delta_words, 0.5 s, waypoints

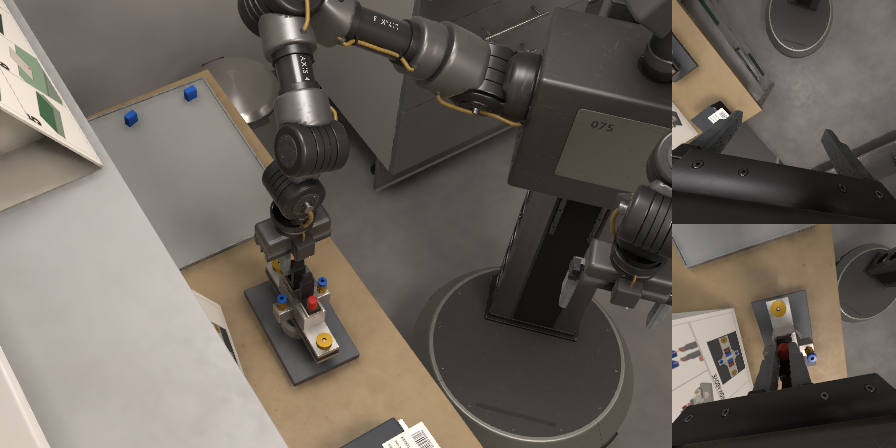R -3 1348 858, 0 100 0, 88 0 48, 15. L 435 1160 680, 0 100 0, 97 0 -25, 110. Base. Camera 1502, 4 82 57, 100 -5 0

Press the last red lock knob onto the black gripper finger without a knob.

R right 1 down 13 tipaway 0 close 8 L right 0 B500500500
